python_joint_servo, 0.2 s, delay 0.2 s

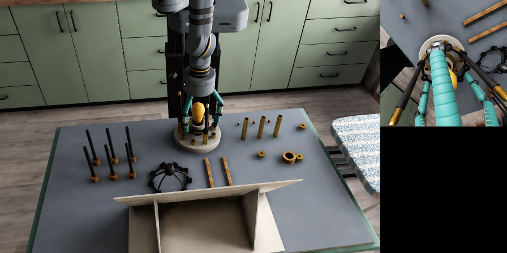R joints 40 -61 48 131 1 1 -94, 438 -2 96, 0 0 -100, 92 38 0, 120. Torso joints 881. Base. Camera 1279 -61 863, -72 3 -69, 3 100 1
arm.servo_j([0.697, -1.062, 0.840, 2.284, 0.026, 0.025, -1.635])
arm.gripper.move(0.120)
torso.move(0.881)
base.move(0.000, 0.000, 0.000)

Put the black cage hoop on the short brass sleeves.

arm.servo_j([0.714, -1.083, 0.873, 2.264, 0.033, 0.006, -1.630])
arm.gripper.move(0.115)
